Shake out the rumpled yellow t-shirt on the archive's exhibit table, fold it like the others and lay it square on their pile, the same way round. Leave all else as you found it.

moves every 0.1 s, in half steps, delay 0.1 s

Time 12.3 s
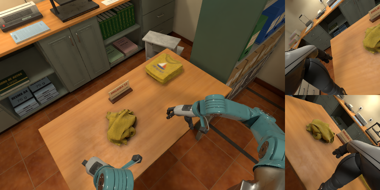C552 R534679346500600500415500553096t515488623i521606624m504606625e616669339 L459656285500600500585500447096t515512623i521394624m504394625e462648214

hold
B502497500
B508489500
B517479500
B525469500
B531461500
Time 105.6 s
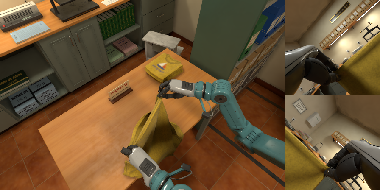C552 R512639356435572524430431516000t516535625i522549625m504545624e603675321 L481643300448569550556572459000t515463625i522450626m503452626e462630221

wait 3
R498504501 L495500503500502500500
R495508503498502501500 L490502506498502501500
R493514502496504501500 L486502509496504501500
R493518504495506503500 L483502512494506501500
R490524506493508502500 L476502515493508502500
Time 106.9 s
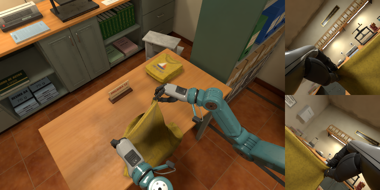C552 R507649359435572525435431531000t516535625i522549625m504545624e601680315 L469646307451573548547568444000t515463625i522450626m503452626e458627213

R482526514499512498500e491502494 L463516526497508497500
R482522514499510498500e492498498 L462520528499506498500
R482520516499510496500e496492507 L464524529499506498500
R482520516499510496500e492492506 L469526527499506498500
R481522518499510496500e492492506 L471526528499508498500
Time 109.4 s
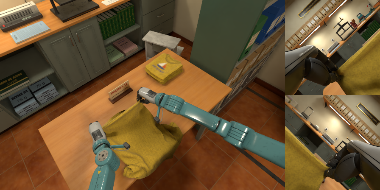C552 R487676378461585535436447556000t515535625i522549625m504545624e587666322 L439677336471585545546553429000t515463625i522450625m503453626e464635225

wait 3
L498500500498500500500
hold
R502500499 L500500500
R503500497 L503500497 B502500500
R503500497 L503500495 B503500500
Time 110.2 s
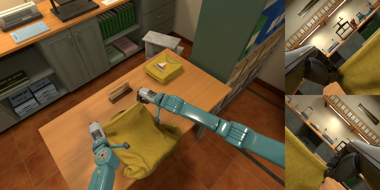C552 R487676378461585535436447556000t515535625i522549625m504545624e588666322 L439677336472585544546552428000t515463625i522450625m503453626e464635225

R503500495 L503500495 B504500500
R506500493 L506500493 B504499500
R507500489 L507500489 B505499500
R509502490 L507500487 B506499500
R509500488 L509502488 B508499500
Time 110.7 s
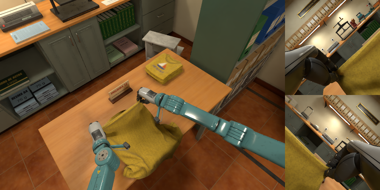C552 R487676378460585535436447556000t515535625i522549625m504545624e588668324 L439677336471585544546552428000t515463625i522450625m503453626e462635225

R510500486 L510502486 B509499500
R512500484 L512500484 B509499500
R512500482 L513500480 B510499500
R513498480 L513500479 B511499500
R513502479 L513500480 B512499500
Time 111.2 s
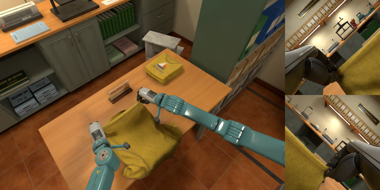C552 R487676378460585535436447556000t515535625i522549625m504545624e588671327 L440677336471585544546553428000t515463625i522450625m503453626e457636225

R515502479 L515500479 B512499500
R516500477 L516500477 B513499500
R516500475 L516500475e493496480 B514498500
R516500475 L516500475e493494480 B514498500
R518502476 L519500474e493500480 B515498500
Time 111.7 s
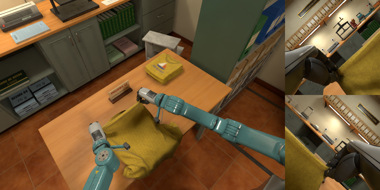C552 R487676378461585535436447556000t515535625i522549625m504545624e588675331 L439677336471585544546553429000t515463625i522450625m503453626e450636226

R519500472 L519500472e493502478 B515499500
R519500472 L519502472e493500478 B516499500
R519500472 L519502472e493500478 B516498500
R519500472 L520500470e495500478 B516498500
R522500470 L520500470e495500476 B516498500
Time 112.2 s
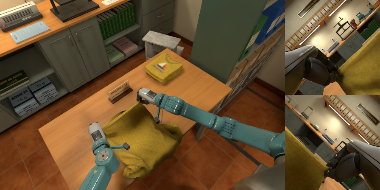C552 R487676378460585535436447556000t515535625i522549625m504545624e587679336 L439677335471585544546553428000t515463625i522450625m503453626e444636227

R520500468 L520500470e495500478 B517498499
R520502470 L522502470 B517498499
R519500472 L521500472 B517498500
R522500470 L520498470 B517498500
R522500468 L522500468 B517498500
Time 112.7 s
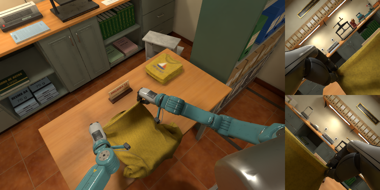C552 R487676377460585535436447556000t515535625i522549625m504545624e587683341 L440677335471585544546552428000t515463625i522450625m503453626e437637229

R522500470 L522502470 B517498500
R519500472e519506496 L519502472 B517498500
R519500472e519506496 L519500472 B517499500
R519500472 L520500470 B516499500
R517500471500498500500 L519500472 B515498500
